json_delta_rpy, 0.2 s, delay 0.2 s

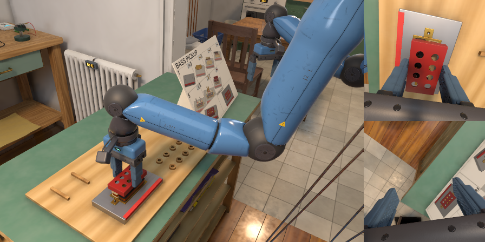R 552 -4 188, 0 0 -100, 0 100 0, 94. L 253 564 79, 0 0 -100, 74 67 0, 53. Base. Camera -285 613 598, 79 -28 -54, -30 -95 5

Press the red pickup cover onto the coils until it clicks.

{"left": {"position": {"x": -1.9, "y": -0.9, "z": -3.4}, "grip": 0.45}}
